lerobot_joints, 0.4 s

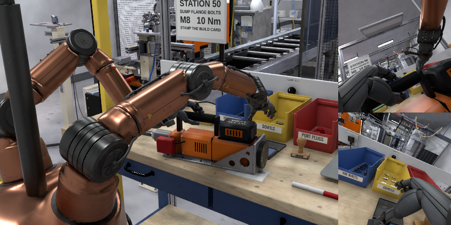R joints -3 68 -24 46 45 22 -17, 773 -180 119, 23 41 -88, 95 -28 12, 81, tips 13 -8 104, 18 89 104, 3 90 105, -11 90 102. L joints 0 57 19 116 -4 -72 -10, 581 -57 155, 66 -48 -57, -69 -12 -71, 29, tips 13 -18 105, 18 -60 106, 4 -59 106, -10 -57 102. Torso joints 180. Camera -473 -811 619, 72 61 -33, 63 -77 -4
{"right_j1.pos": -3.1, "right_j2.pos": 67.5, "right_j3.pos": -24.1, "right_j4.pos": 46.4, "right_j5.pos": 45.3, "right_j6.pos": 21.8, "right_j7.pos": -17.1, "right_grip.pos": 100, "right_thumb_x.pos": 13.2, "right_thumb_y.pos": -8.1, "right_thumb_z.pos": 104.0, "right_index_x.pos": 17.7, "right_index_y.pos": 89.0, "right_index_z.pos": 104.3, "right_middle_x.pos": 3.3, "right_middle_y.pos": 89.6, "right_middle_z.pos": 105.3, "right_ring_x.pos": -10.5, "right_ring_y.pos": 89.9, "right_ring_z.pos": 102.2, "left_j1.pos": 0.0, "left_j2.pos": 56.8, "left_j3.pos": 18.9, "left_j4.pos": 115.5, "left_j5.pos": -4.1, "left_j6.pos": -71.8, "left_j7.pos": -10.0, "left_grip.pos": 36, "left_thumb_x.pos": 12.9, "left_thumb_y.pos": -17.6, "left_thumb_z.pos": 104.7, "left_index_x.pos": 17.5, "left_index_y.pos": -60.2, "left_index_z.pos": 105.7, "left_middle_x.pos": 3.6, "left_middle_y.pos": -58.8, "left_middle_z.pos": 105.6, "left_ring_x.pos": -10.3, "left_ring_y.pos": -57.1, "left_ring_z.pos": 102.1, "t1.pos": 179.8}

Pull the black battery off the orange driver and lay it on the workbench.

{"right_j1.pos": -6.6, "right_j2.pos": 54.3, "right_j3.pos": -25.4, "right_j4.pos": 56.4, "right_j5.pos": 39.0, "right_j6.pos": 29.1, "right_j7.pos": -23.2, "right_grip.pos": 100, "right_thumb_x.pos": 12.2, "right_thumb_y.pos": -10.6, "right_thumb_z.pos": 103.6, "right_index_x.pos": 17.8, "right_index_y.pos": 89.0, "right_index_z.pos": 104.3, "right_middle_x.pos": 3.3, "right_middle_y.pos": 89.6, "right_middle_z.pos": 105.3, "right_ring_x.pos": -10.6, "right_ring_y.pos": 89.9, "right_ring_z.pos": 102.2, "left_j1.pos": 0.0, "left_j2.pos": 56.8, "left_j3.pos": 18.9, "left_j4.pos": 115.6, "left_j5.pos": -4.1, "left_j6.pos": -71.8, "left_j7.pos": -10.0, "left_grip.pos": 15, "left_thumb_x.pos": 12.9, "left_thumb_y.pos": -26.0, "left_thumb_z.pos": 103.8, "left_index_x.pos": 17.5, "left_index_y.pos": -57.7, "left_index_z.pos": 105.1, "left_middle_x.pos": 3.5, "left_middle_y.pos": -58.6, "left_middle_z.pos": 105.1, "left_ring_x.pos": -10.4, "left_ring_y.pos": -53.7, "left_ring_z.pos": 101.8, "t1.pos": 179.8}
